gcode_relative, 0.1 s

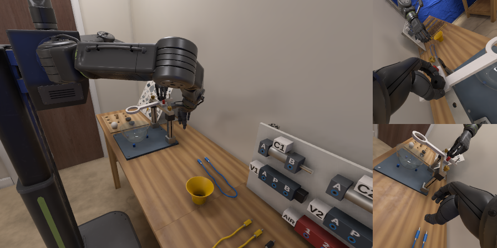R 474 -166 214, 0 0 -100, 27 96 0, 38, tips 12 14 105, 18 65 106, 4 64 106, -11 66 103, -23 67 92. L 517 148 251, 0 2 -100, -4 100 2, 35, tips 13 -16 105, 21 -63 105, 5 -64 105, -9 -35 47, -18 -35 43. Base. Camera 59 -813 590, 50 75 -44, 83 -55 2

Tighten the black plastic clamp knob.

T1 G91 G1 X0.0 Y0.0 Z0.0 A0.0 B0.0 C0.0 S38.4
T2 G91 G1 X0.0 Y0.0 Z0.0 A0.0 B0.0 C5.5 S45.7
T2 M100 (index) 0.0 1.7 0.0
T2 M100 (middle) 0.0 2.5 0.0
T2 M100 (little) -0.6 0.2 2.7
